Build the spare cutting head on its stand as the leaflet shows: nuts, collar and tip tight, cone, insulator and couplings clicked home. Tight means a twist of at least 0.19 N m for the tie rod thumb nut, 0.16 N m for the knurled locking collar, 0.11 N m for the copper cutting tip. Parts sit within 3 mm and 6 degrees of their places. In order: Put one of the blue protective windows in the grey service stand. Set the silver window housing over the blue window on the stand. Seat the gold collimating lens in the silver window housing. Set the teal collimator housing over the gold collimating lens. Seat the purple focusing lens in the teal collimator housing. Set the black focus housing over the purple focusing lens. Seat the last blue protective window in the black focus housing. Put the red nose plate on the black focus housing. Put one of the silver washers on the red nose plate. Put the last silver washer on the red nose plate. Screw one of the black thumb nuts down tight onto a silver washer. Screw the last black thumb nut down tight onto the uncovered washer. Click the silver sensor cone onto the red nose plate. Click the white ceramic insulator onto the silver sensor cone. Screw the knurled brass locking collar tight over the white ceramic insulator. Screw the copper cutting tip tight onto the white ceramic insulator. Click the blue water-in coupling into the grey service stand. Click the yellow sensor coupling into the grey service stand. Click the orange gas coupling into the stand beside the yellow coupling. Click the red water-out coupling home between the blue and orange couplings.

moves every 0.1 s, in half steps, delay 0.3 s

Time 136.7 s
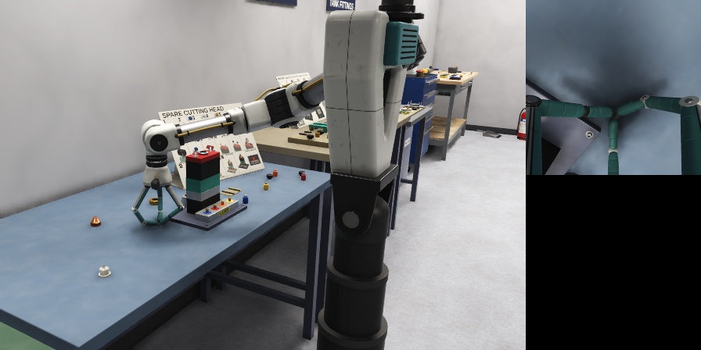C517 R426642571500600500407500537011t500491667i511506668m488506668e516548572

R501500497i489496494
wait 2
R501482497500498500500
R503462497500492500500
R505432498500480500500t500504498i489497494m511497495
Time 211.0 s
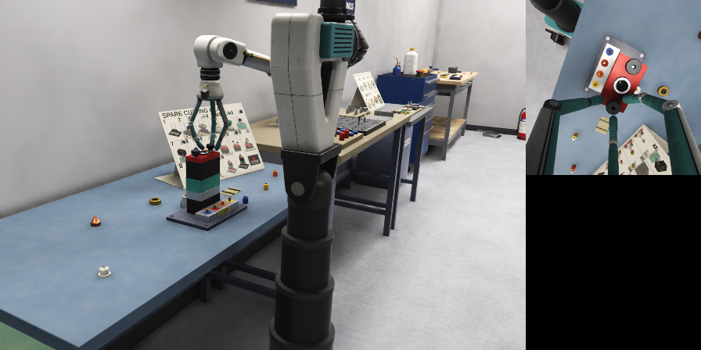C517 R461584603500600500412500548037t500475700i522512699m478512699e543531639

R499496498500352500500
R501498497500352500500
R500496496500352500500
R500496496502352499500
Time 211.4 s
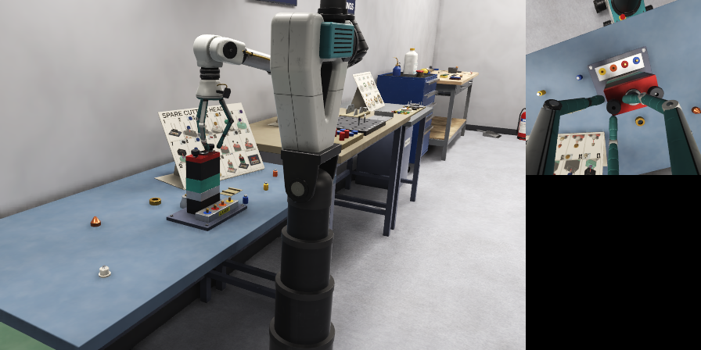C517 R461583603500600500405500468037t500475700i522512699m478512699e543528639

R500496496502352499500
R501498497502352499500
R501498497500352500500
R501496497500352500500
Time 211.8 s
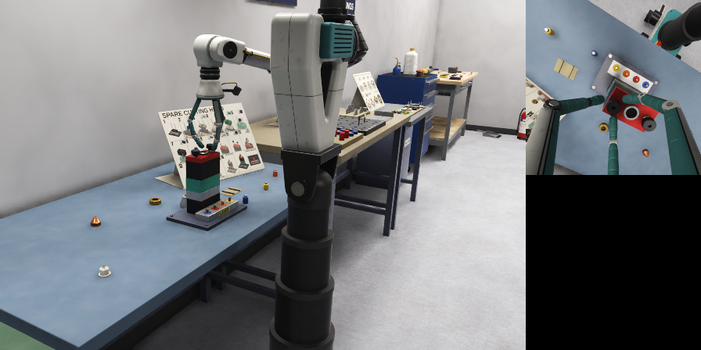C517 R461583603500600500459500409037t500475700i522512699m478512699e543527640

R501496497500352500500
R500496496500352500500e506484504
R500496496500352500500
R501496497502352499500
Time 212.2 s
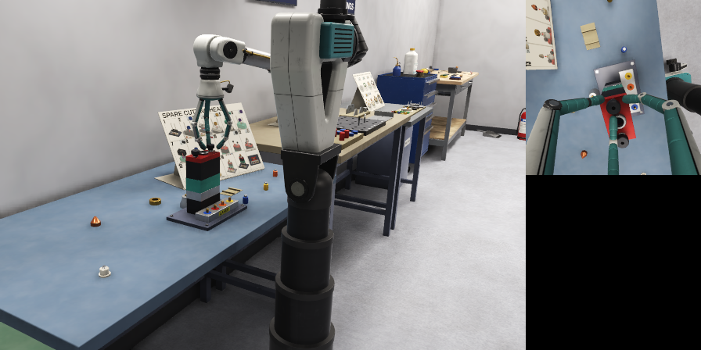C517 R461583603500600500539500408037t500475700i522512699m478512699e543526640

R499496498502352499500t500503500i498499500m502499500
R501496497500352500500t500505500i496498500m504498500
R501496497500360500500t500505500
R501496497500398500500t500505500i496498500m504498500
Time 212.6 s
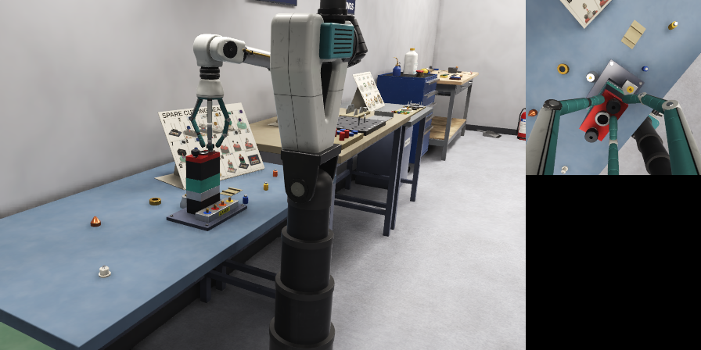C517 R461583603500600500594500467037t500475700i522512699m478512699e543524640

R501498497500442500500t500505500i496498500m504498500
Rt500505500i496498500m504498500
R501498497500492500500t500501500i496498500m504498500
Ri500500501m499500500
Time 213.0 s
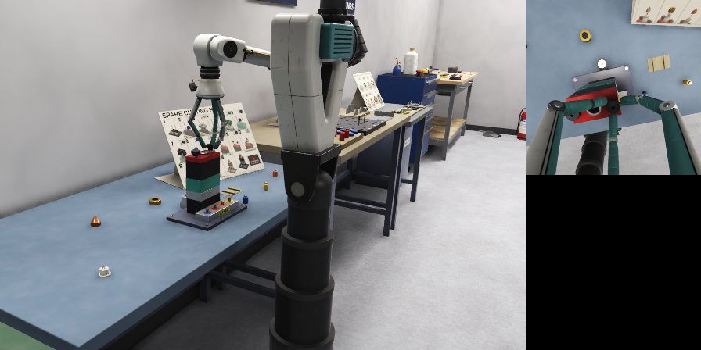C517 R461583603500600500594500535026t500482700i517510699m483510699e543524641

R501498497t500511496i488493495m512493495
Rt500522491i476486489m524486489
Rt500529488i467481483m533481484
hold
R503496497500508500500t500526490m532480484
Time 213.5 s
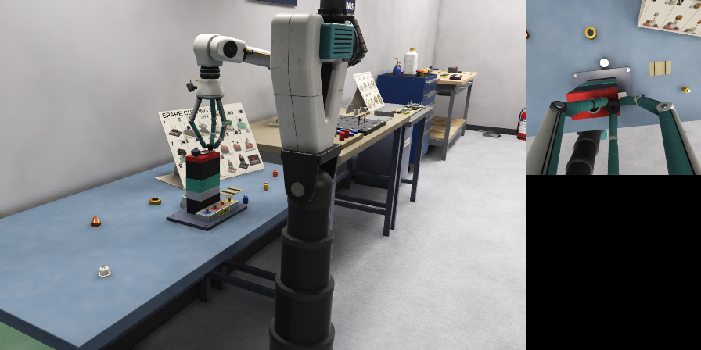C517 R461583603500600500591500541021t500484700i515508700m485508699e543524641

R503496497500542500500
R503496497500584500500i468483485
R501496497500616500500
R501496497500630500500i467485484m531479484
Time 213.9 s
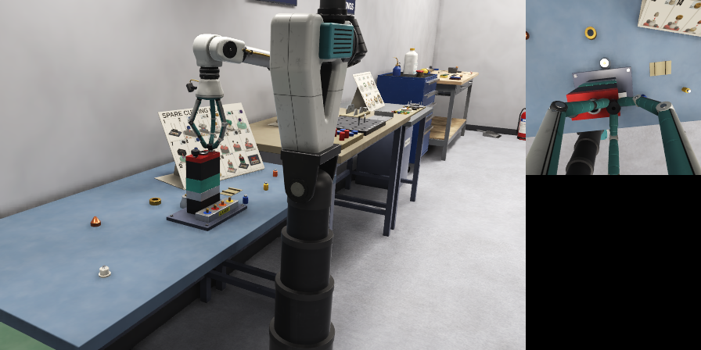C517 R461583603500600500591500540017t500486698i513507698m487509698e543524641

R500496496500636500500
R500496496503638501500e504500500
R500496496503638501500
R500496496500638500500
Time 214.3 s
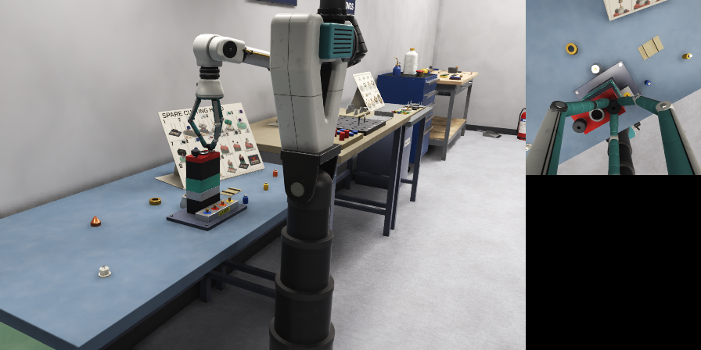C517 R461583603500600500599500488017t500486698i514506698m487509698e543525640

R500496496500638500500
R500496496500638500500i467485484m531478484
R500496496501638502500
R500496496501638502500
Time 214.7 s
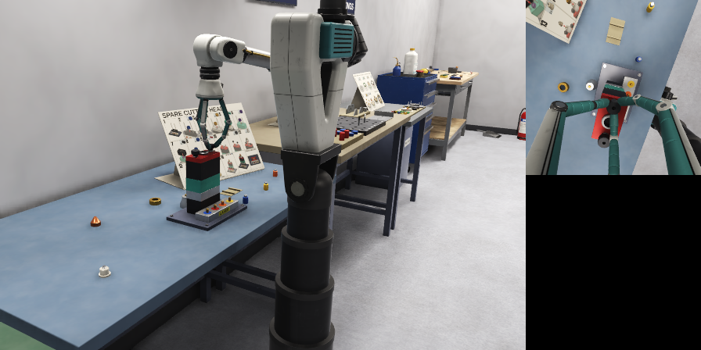C517 R461583603500600501563500423017t500486698i514507698m487509698e543525640

R498496496501638502500
R498496496500638500500i466486484m531477484
R498496496500638500500e504500500
R498496496500638500500
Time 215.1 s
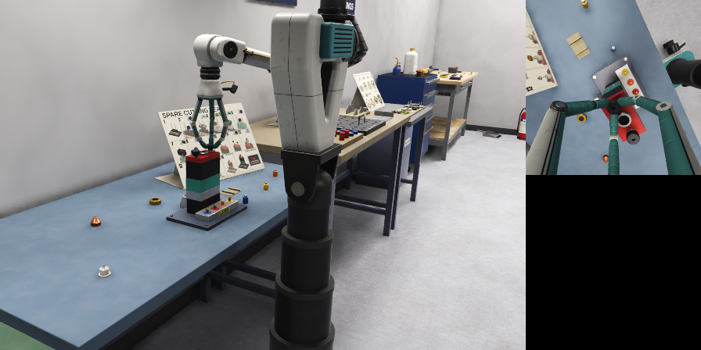C517 R461583603500600500492500400017t500486698i513507698m487509698e543527640

R497496497501638502500
R497496497501638502500
R497496499501640502500
R497496499501640502500
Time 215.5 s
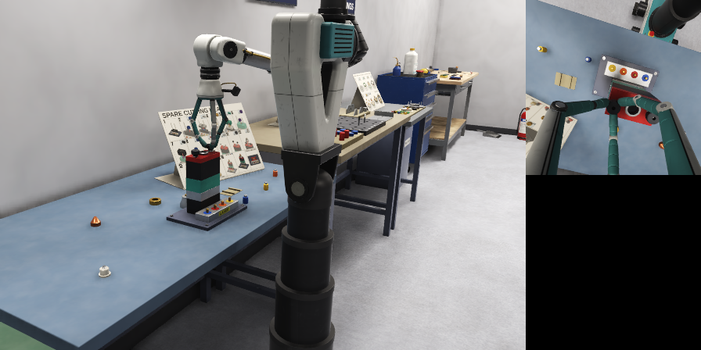C517 R461583603500600500425500434017t500486698i513507698m486508699e542527640

R497496499501640502500
R500496500500638500500
R500496500500638500500
R500496500501638502500e509502501
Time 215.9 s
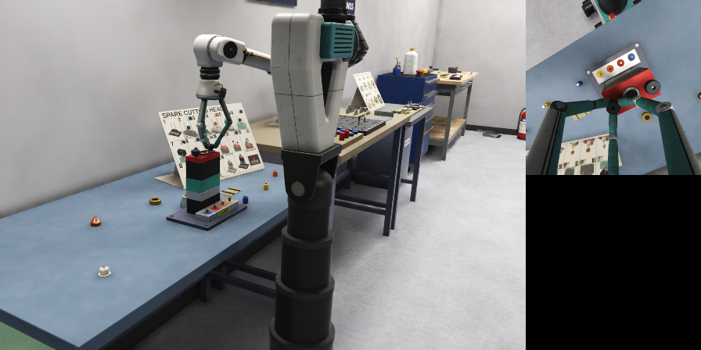C517 R461583602500600500400500505017t500486698i513507698m486508699e542529639

R500496500501638502500
R500496500501638502500t500525490i469484484m533480483
R502496499500640500500e511484506
R502496499500640500500
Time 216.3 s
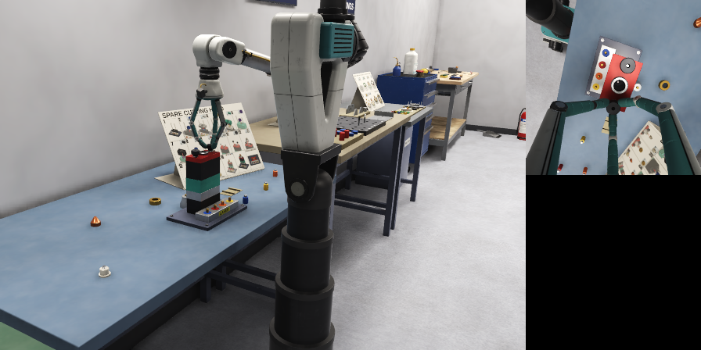C517 R461583602500600500432500573017t500486698i512508698m485507699e542531639

R502496499500638500500
R504496498501632502500t500519493i476488489m526484488e510494502
R504496498501596502500t500506498i492496497m509494497
R504496498501548502500t500499500i500501500m499500500
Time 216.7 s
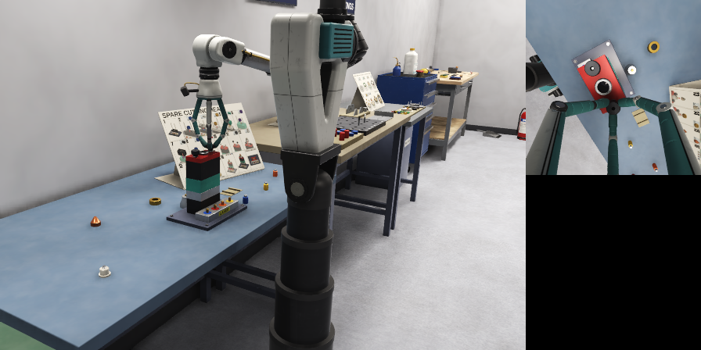C517 R461583603500600500502500600017t500486698i512508698m485508699e542530639

R503496497500476500500t500499500i501501500m499500500
R501496497500418500500t500499500m498501500
R501498497502378499500t500499500i501501500m498501500
R501498497502360499500t500495500i505503500m495503500
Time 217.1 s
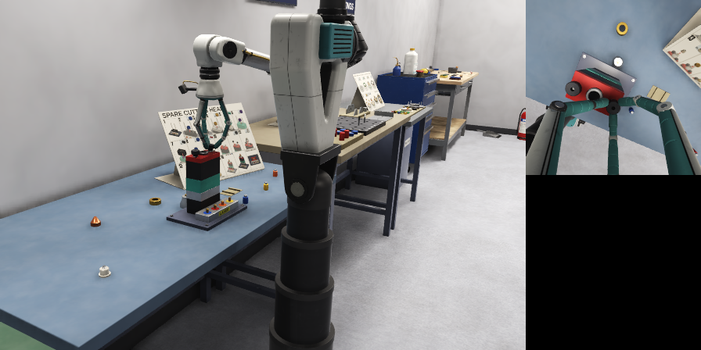C517 R461583603500600500557500582020t500484699i514508699m485508699e543529639

R501498497502354499500t500493500i506503500m495503500
R500498496499352498500i505503500m497503500
R500498496499352498500
R500498496499352498500i502501500e506484504
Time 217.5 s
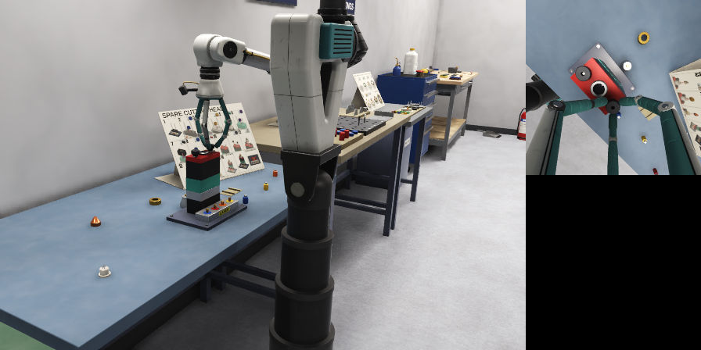C517 R461583603500600501506499600026t500481699i516510699m482509699e543529639

R501496497500352500500
R501496497500352500500i501500501
R501498497500352500500
R501498497500352500500
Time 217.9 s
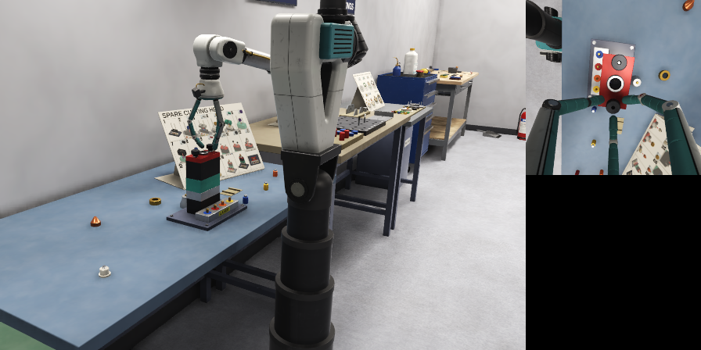C517 R461583603500600500431500572036t500475699i521513699m479512699e542527640

R501498497502352499500
R500498496502352499500
R500498496502352499500
R500498496500352500500
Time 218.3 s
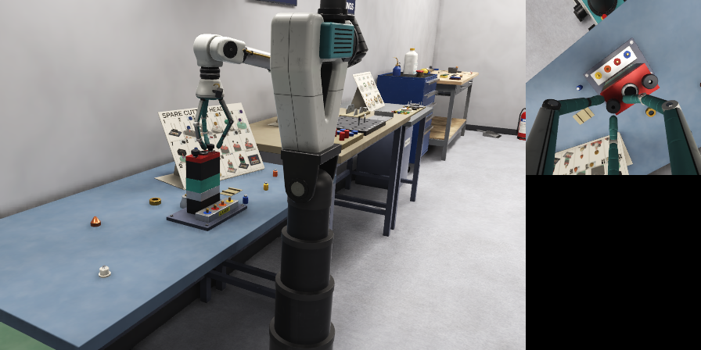C517 R461583603500600500400500498037t500475699i522513700m479512699e543526640

R501498497500352500500
R501496497500352500500e508486503
R501496497502352499500
R499496498502352499500
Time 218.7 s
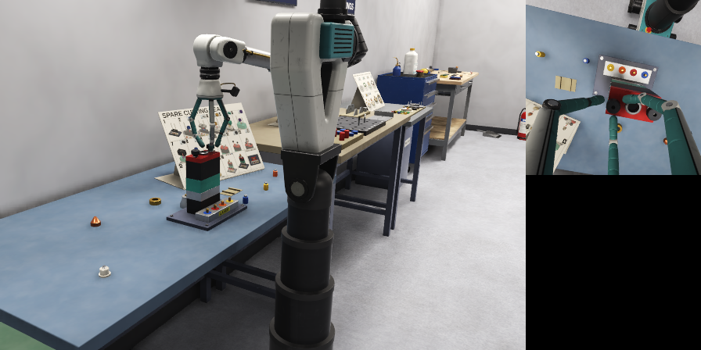C517 R461583603500600500433500425037t500475699i522513700m479512699e543525640

R501498497502352499500
R501498497500352500500
R501498497500352500500
R501498497500352500500
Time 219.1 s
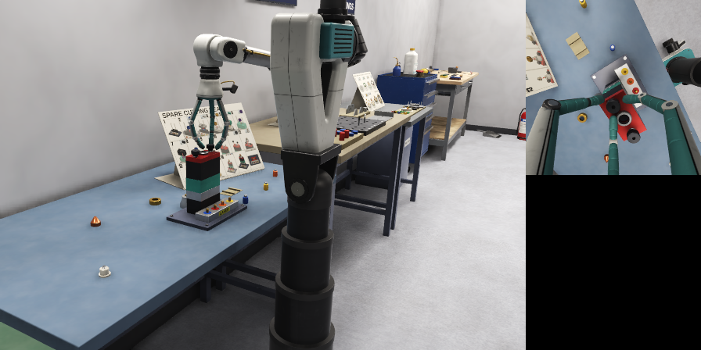C517 R461583603500600500510500400037t500475699i522513700m479512699e543524641

R501498497502352499500
R500498496502352499500t500501501i497498500m502499501e505490502
R500496496502352499500t500504501i495497500m504498501
R500496496500360500500m504498500
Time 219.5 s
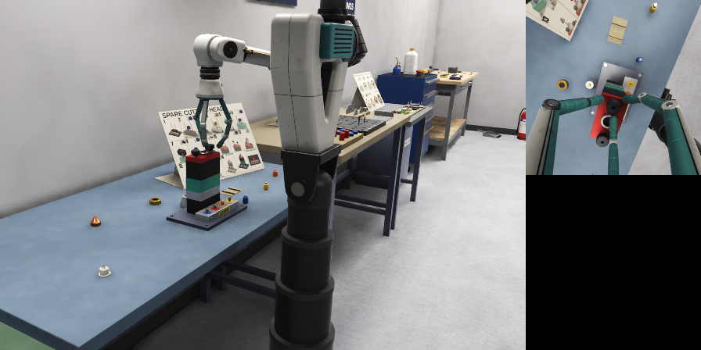C517 R461583603500600500580500440037t500475699i522513700m479512699e543523641

R501498497500398500500t500506500i495497500m505497500
R501498497500442500500t500506500i495497500m505497500
Rt500506500i495497500m505497500
Rt500502500i499499500m505497500
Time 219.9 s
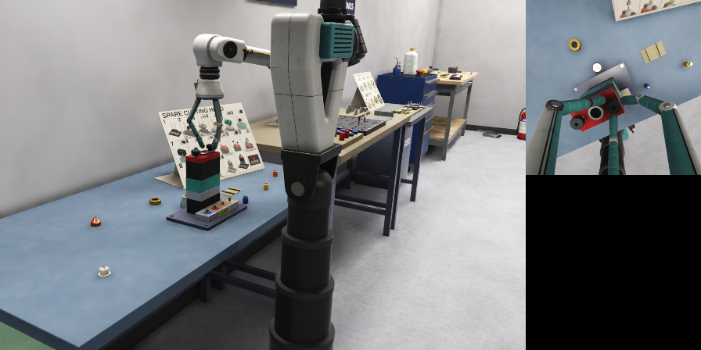C517 R461583603500600501599500517029t500478700i518510700m482511700e543522641

Rt500510496i488493495m513492495
Rt500520492i475485488m525485488
Rt500524490i470482485m530483485
Rt500519493i475486489m525487489
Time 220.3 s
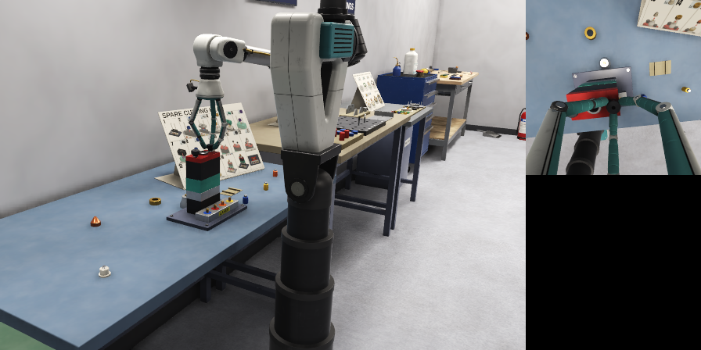C517 R461583603500600500591500541021t500483700i515509700m485509701e543522641

R501496497500522500500m524487489
R502496499500564500500
R502496499500602500500
R501496497500624500500t500519493i474486488m525485488
R501496497501632502500
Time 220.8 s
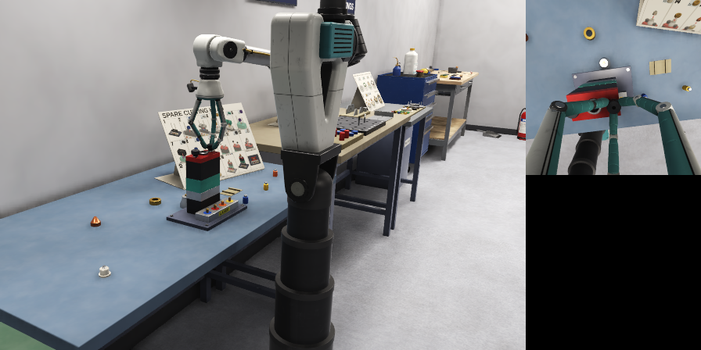C517 R461583603500600500593500536018t500485699i514508699m487508700e543522641

R501496497501636502500t500520492i471488487m526482487e507496501
R501496497501638502500t500518494i473490489m522483489
R501496497500638500500
R501496497500638500500i473490489
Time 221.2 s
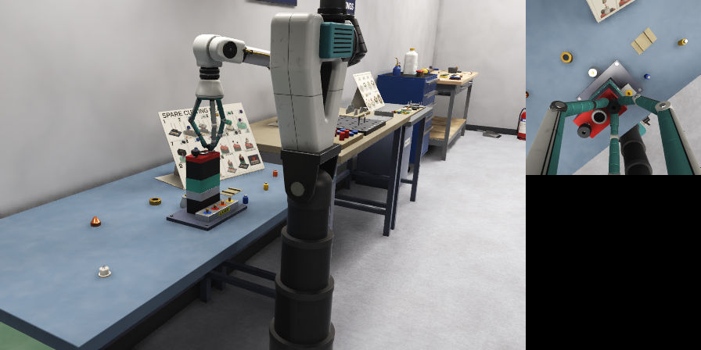C517 R461583603500600500595500470018t500485699i514506699m488509700e543523641

R500496496500638500500
R500496496500638500500
R500496496500638500500
R500496496501638502500
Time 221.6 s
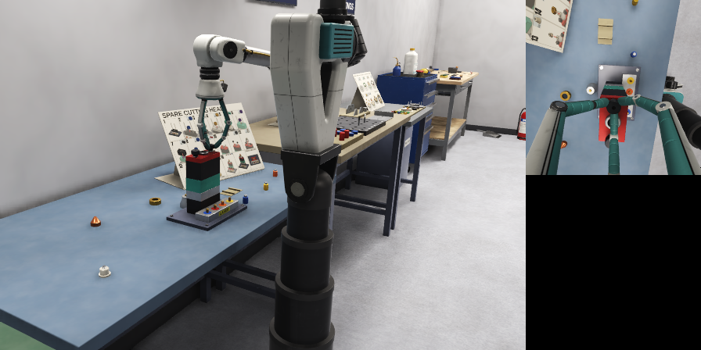C517 R461583603500600500548500412018t500485699i514507699m487509700e543523641

R500496496501638502500i473491489
R500496496501638502500t500520493i469489487m526481487
R498496496500638500500t500523491i466487485m529479484
R498496496500638500500t500526490i463486483m532477482e504500500
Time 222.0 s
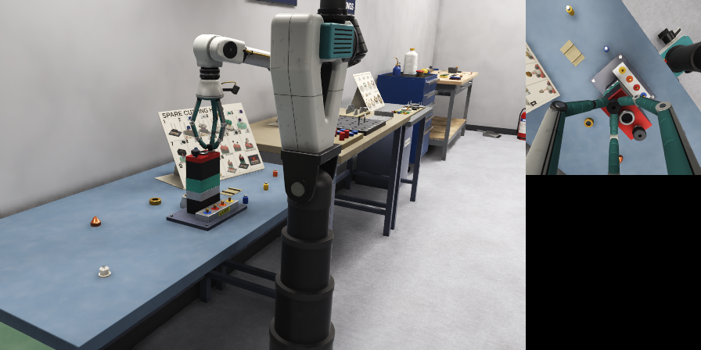C517 R461583603500600500473500404018t500485699i514507699m487509700e543524640

R498496496500638500500
R499496498501638502500
R499496498501638502500m533478482
R499496498501640502500
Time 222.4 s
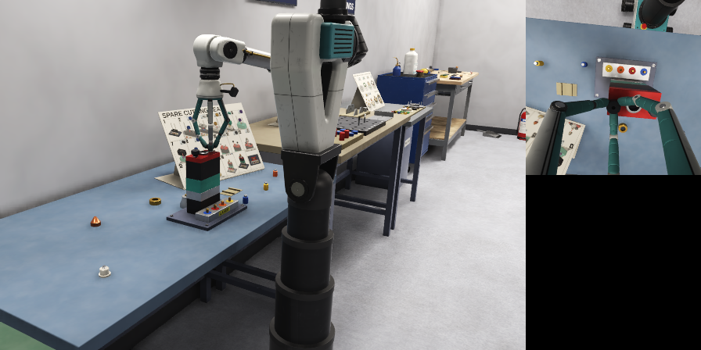C517 R461583603500600500414500449017t500485699i513507699m487508699e542526640

R499496498500640500500
R499496498500638500500
R499496498501638502500
R499496498501638502500e509500501
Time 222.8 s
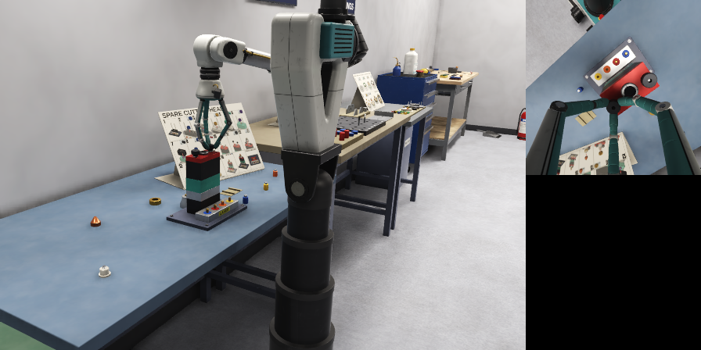C517 R461583603500600500403500524017t500485699i513507699m487508700e542526640

R499496498501638502500t500525490i463487483
R500496500500638500500
R502496499500638500500
R502496499500638500500
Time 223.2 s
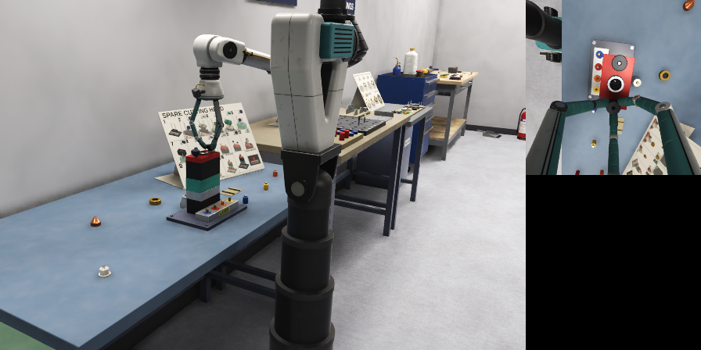C517 R461583603500600500447500585017t500485699i513507699m487508700e542528639

R501496497501638502500
R501496497501616502500t500513496i481493493m518489493
R501496497501576502500t500499500i500499500m501500500
R501496497500512500500i501500500m499500500
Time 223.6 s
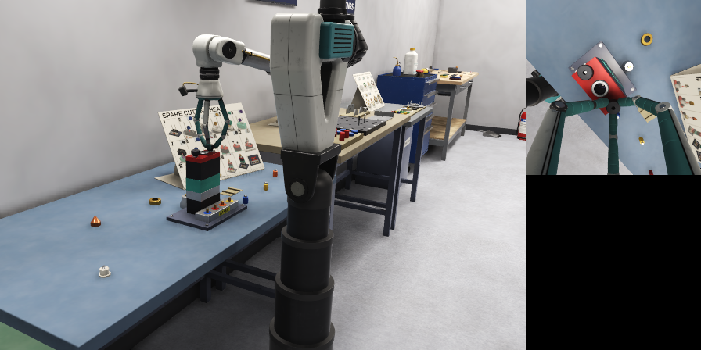C517 R461583603500600500520500598017t500485699i512507699m486508700e542529639

R501498497500444500500t500498500i501501500m499500500
R501498497502394499500t500499500i501501500m499500500e506486504
R501498497502368499500t500498500i502501500m499501500
R501496497500356500500t500492500i507504500m494505499
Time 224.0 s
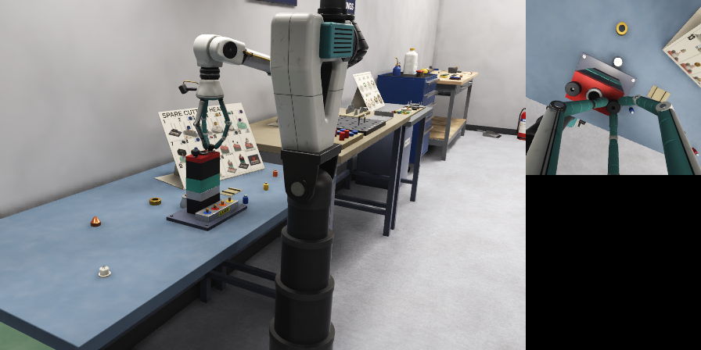C517 R461583603500600500553500585022t500483699i515508700m484509700e542530639

R501498497499354498500t500493500
R501498497499352498500t500496500m496503499
R500498496500352500500m499500500
R500498496500352500500
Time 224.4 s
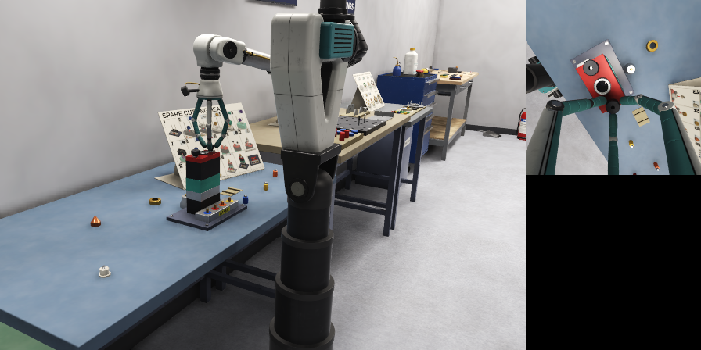C517 R461583603500600500484500599032t500477699i519510700m481511700e543528639

R500498496500352500500
R501498497502352499500
R501498497502352499500e506486504
R501498497502352499500
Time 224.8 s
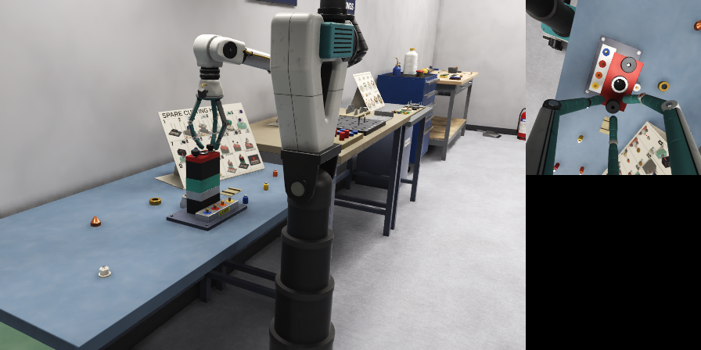C517 R461583603500600500417500556037t500475699i521512700m478512699e543527640

R501496497500352500500
R500496496499352498500
R500498496499352498500
R501498497502352499500
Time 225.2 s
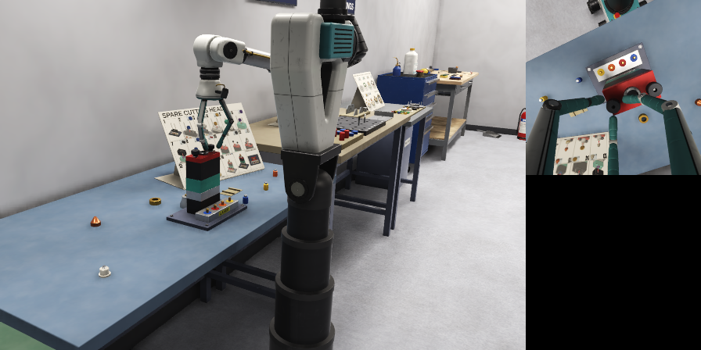C517 R461583603500600501403500477037t500475699i522512700m478512699e543526640

R501498497502352499500
R501496497500350500500
R501496497500350500500e508486503
R501498497500352500500
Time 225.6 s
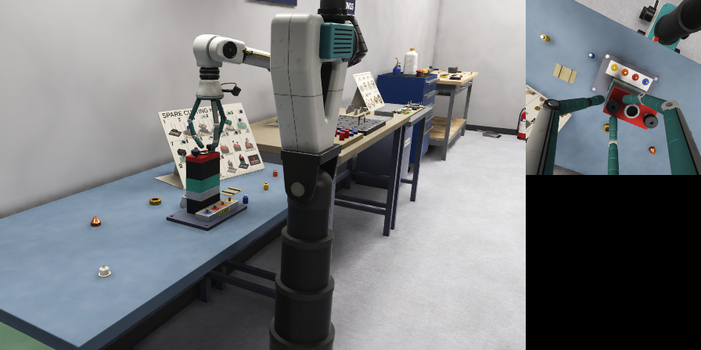C517 R461583603500600500451500413037t500475699i522512700m478512699e543525640

R501498497502352499500
R500498496500352500500
R500498496500352500500
R501498497500352500500
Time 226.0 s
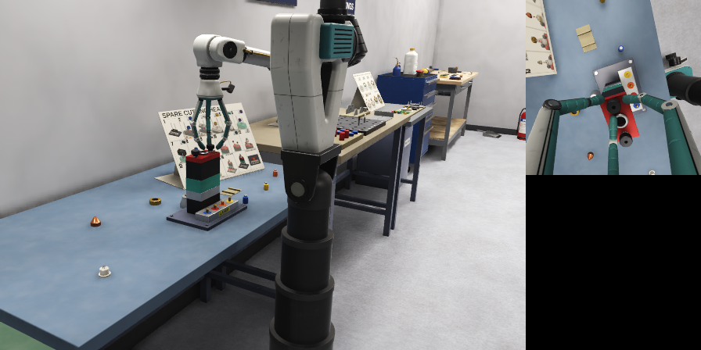C517 R461583603500600500531500405037t500475699i522512700m478512699e543523641

R501498497500352500500
R501496497500352500500t500504500i495497500m504498500
R501496497500352500500e507490501
R501498497500376500500t500504500m504498500
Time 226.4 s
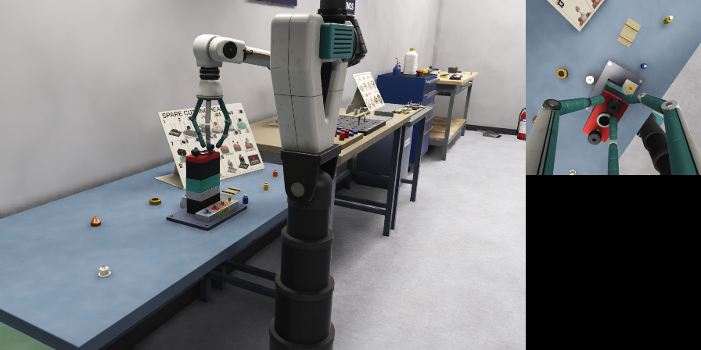C517 R461583603500600500591500459037t500475699i522512700m478512699e543523641

R501498497500420500500t500504500i495497500m504498500
Rt500504500i495497500m504498500
Rt500504500i495497500m504498500
Rt500504500i499500500m501500500
